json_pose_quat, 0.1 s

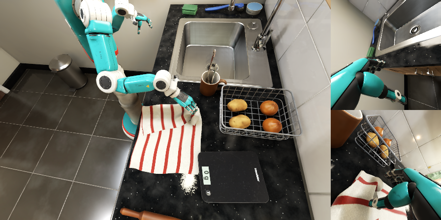R 155 -504 72, 7 -13 -99, 44 -89 15, 54, tips 10 2 83, 14 64 83, 2 66 83, -8 66 80, -18 66 69. L 253 -25 129, 0 0 -100, -100 0 0, 63, tips 10 8 81, 14 -69 82, 3 -70 83, -8 -70 80, -19 -69 68. Camera -58 -731 625, 21 43 -88, 81 -58 -9
{"right": {"position": [0.155, -0.504, 0.072], "rotation": [0.072, 0.971, 0.226, 0.017], "gripper": 0.054, "thumb": [0.010, 0.002, 0.083], "index": [0.014, 0.064, 0.083], "middle": [0.002, 0.066, 0.083], "ring": [-0.008, 0.066, 0.080], "little": [-0.018, 0.066, 0.069]}, "left": {"position": [0.253, -0.025, 0.129], "rotation": [0.000, 0.707, -0.707, -0.001], "gripper": 0.063, "thumb": [0.010, 0.008, 0.081], "index": [0.014, -0.069, 0.082], "middle": [0.003, -0.070, 0.083], "ring": [-0.008, -0.070, 0.080], "little": [-0.019, -0.069, 0.068]}}

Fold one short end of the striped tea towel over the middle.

{"right": {"position": [0.152, -0.538, 0.069], "rotation": [0.100, 0.979, 0.174, 0.028], "gripper": 0.060, "thumb": [0.010, -0.004, 0.082], "index": [0.014, 0.066, 0.083], "middle": [0.002, 0.066, 0.082], "little": [-0.018, 0.065, 0.070]}}
